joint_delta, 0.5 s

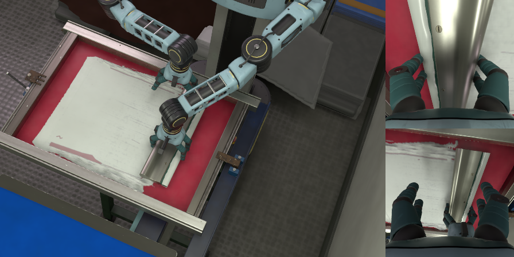R joints 71 26 -72 103 -106 105 156, 435 -65 131, 1 -4 -100, -12 99 -4, 112, tips 19 -64 131, 19 64 131, -19 64 131, -19 -64 131. L joints 77 -14 -95 21 -93 77 -53, 579 -14 21, 0 -1 -100, 0 -100 1, 88, tips 19 50 132, 19 -54 131, -19 -54 131, -19 51 132. Torso joints 730. Camera 1396 270 1778, -46 -12 -88, -39 92 8

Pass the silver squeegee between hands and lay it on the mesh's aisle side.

R500501500504500501503500t500499500i500500500m500500500r500500500 L549572511655507537589485t500467498i500556490m500556490r500448490
